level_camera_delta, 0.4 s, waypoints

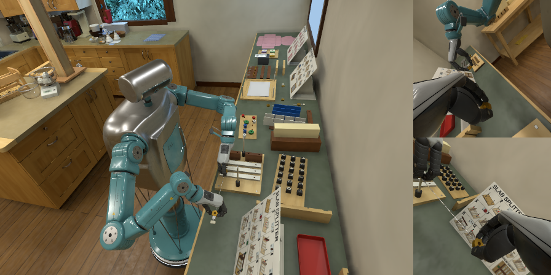R -44 831 543, 0 100 0, 100 0 -9, 17, tips 15 29 125, 21 62 125, 4 61 125. L 3 829 765, 0 100 -1, 22 1 97, 16, tips 15 -29 125, 21 -59 125, 4 -61 126. Base. Camera 1893, -6 63 77, 100 9 0

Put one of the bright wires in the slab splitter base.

R525486559500500500485t502522493i499487495m500493497 L526486558500501499485t499479493i499511496m501509496
